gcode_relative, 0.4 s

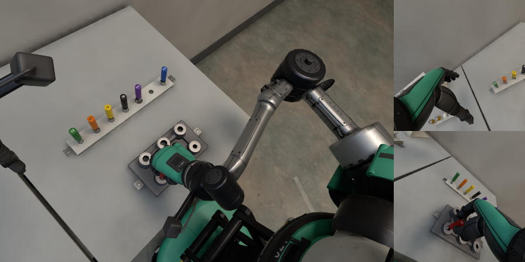R 401 26 100, 3 0 -100, 100 0 3, 8, tips 15 34 124, 23 56 125, 5 59 125, -10 43 55, -22 42 50. L 586 201 316, 0 0 -100, -100 0 0, 96, tips 15 12 123, 21 -106 124, 4 -106 125, -13 -107 122, -28 -104 102. Camera 344 137 664, 12 -41 -90, -73 -65 20

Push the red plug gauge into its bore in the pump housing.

T1 G91 G1 X0.0 Y0.0 Z0.0 A0.0 B0.0 C0.0 S0.0
T1 M100 (thumb) 0.1 5.9 -3.9
T1 M100 (index) -0.8 -3.6 -1.2
T1 M100 (middle) -0.3 -1.9 -1.0
